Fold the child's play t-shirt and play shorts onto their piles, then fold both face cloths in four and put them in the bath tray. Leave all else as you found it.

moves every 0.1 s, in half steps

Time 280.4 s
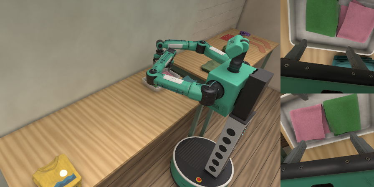C538 R564750672509599490416502445110e653693671 L572750645490599510578501563098e537705556

R565460505508532504500 L492458438493510493500
R579466496508532504500 L490462427494510494500
R592468490508534504500 L488468417492512496500
R598470488507534503500e596476537 L486470411491512494500
R602470490507536503500 L484476407491512494500e468494427
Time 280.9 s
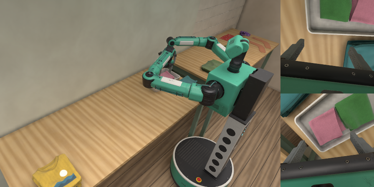C538 R585741672502600496404501472110e677686683 L569741626496600505584501555110e529702542

R603472492507536503500 L481478407491512494500e471488428
R599476490504536502500 L481478410492510496500
R594484490503534501500 L481480414495510496500
R588484492502536499500 L480478420499510498500e483488427
R587484493500536500500 L480482422497510499500
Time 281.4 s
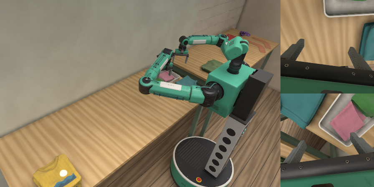C538 R608736670499600500400499501110e702683688 L565736606500600501588500547110e523700522

R588486492499536498500 L480486422497510499500e488472421
R590490491499536498500 L481490424500510500500e493476421
R590488491499536498500 L480488427500510500500
R592486490499536498500 L482490426500510500500
R589490489499536498500 L483492425499510498500
